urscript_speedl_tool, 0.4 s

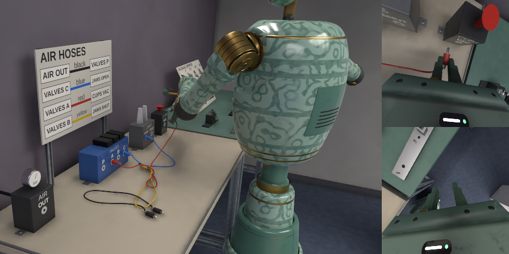R 463 476 1775, -8 94 33, 85 -11 51, 34. L -50 529 1628, -29 90 33, 32 -24 92, 13. Base. Camera 625, 2 32 95, 100 -6 0

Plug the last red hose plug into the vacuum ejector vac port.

speedl(in_tool([0.000, 0.000, 0.000, 0.00, 0.00, 0.00]), a=5) # right
rq_move(176) # right
speedl(in_tool([-0.014, 0.068, 0.105, -0.02, -0.01, 0.01]), a=5) # left
rq_move(254) # left
set_base([0.000, 0.000, 0.000])
